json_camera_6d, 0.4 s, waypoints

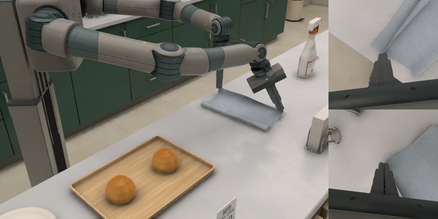R 445 -12 1334, 51 73 46, -86 45 24, 0. L 240 -106 1512, 4 87 48, 2 48 -88, 0. Camera 703, -4 -87 -49
{"right": {"position": [0.445, -0.012, 1.334], "rotation": [0.030, 0.518, -0.855, -0.862, 0.446, 0.240], "gripper": 0.000}, "left": {"position": [0.240, -0.106, 1.512], "rotation": [0.999, -0.040, -0.002, 0.017, 0.483, -0.875], "gripper": 0.000}}

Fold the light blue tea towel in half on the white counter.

{"right": {"position": [0.447, -0.011, 1.337], "rotation": [0.029, 0.509, -0.861, -0.859, 0.453, 0.239], "gripper": 0.000}, "left": {"position": [0.242, -0.104, 1.516], "rotation": [0.999, -0.039, 0.003, 0.021, 0.487, -0.873], "gripper": 0.000}}
